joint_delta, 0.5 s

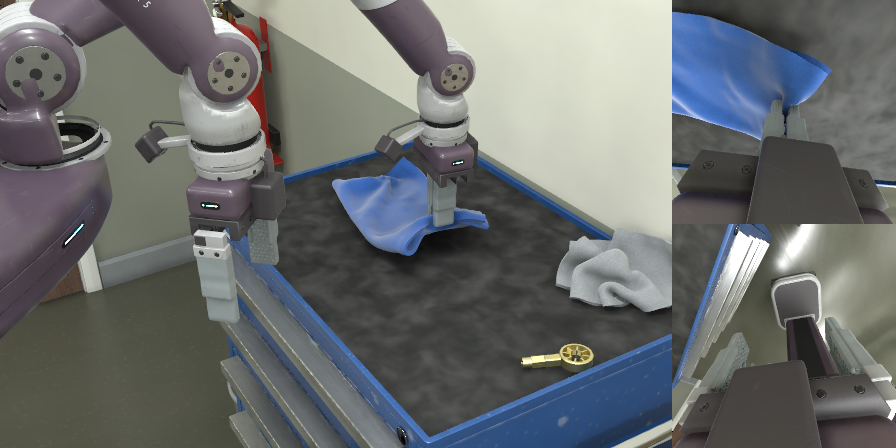R joints -42 31 0 113 0 36 42, 344 64 225, 0 0 -100, 0 -100 0, 94. L joints 36 60 11 71 -6 38 4, 449 494 74, -4 5 -100, 59 -81 -6, 7. Torso joints 931. Camera 685 -619 708, -29 82 -49, 95 30 -6

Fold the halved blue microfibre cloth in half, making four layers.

R500500500500500500500500 L493481500515559508460497
